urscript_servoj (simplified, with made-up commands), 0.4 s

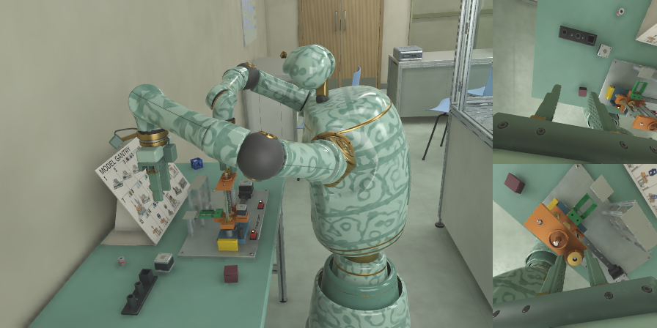R joints 132 -1 -95 91 -93 101 -1, 409 85 229, 0 1 -100, 86 -51 0, 32. L joints 148 59 -114 90 -117 131 -19, 503 386 297, 1 0 -100, 0 -100 0, 46. Torso joints 214. Base. Camera 142 1220 704, 17 -91 -37, -99 -15 -8
right: servoj([2.3125, -0.0243, -1.6601, 1.5897, -1.6174, 1.7608, -0.0089])
right: rq_move(182)
left: servoj([2.5761, 1.0315, -1.9872, 1.5729, -2.0373, 2.2916, -0.3261])
left: rq_move(149)
set_torso([0.214])
set_base([0.000, 0.000, 0.0000])

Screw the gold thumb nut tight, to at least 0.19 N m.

right: servoj([2.3251, -0.0289, -1.6714, 1.5921, -1.6073, 1.7479, -0.9042])
set_base([0.000, 0.000, -0.0002])
